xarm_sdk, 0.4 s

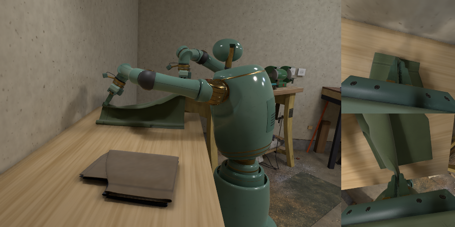R 366 122 987, -3 3 -100, 50 -86 -5, 7. L 710 369 905, 41 29 -87, 50 -86 -5, 7. Base. Camera -293 1326 1231, 50 -83 -27, -85 -53 6
right.set_servo_cartesian([366.4, 121.9, 987.2, -177.4, 0.5, 30.1])
right.set_gripper_position(55)
left.set_servo_cartesian([710.4, 369.3, 904.6, -176.7, -29.9, 28.5])
left.set_gripper_position(51)
base.move(0.0, 0.0, 0.0)

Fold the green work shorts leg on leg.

right.set_servo_cartesian([344.8, 160.4, 1015.3, -174.4, 0.5, 30.1])
right.set_gripper_position(60)
left.set_servo_cartesian([698.3, 392.8, 920.8, -173.3, -30.0, 26.8])
left.set_gripper_position(57)
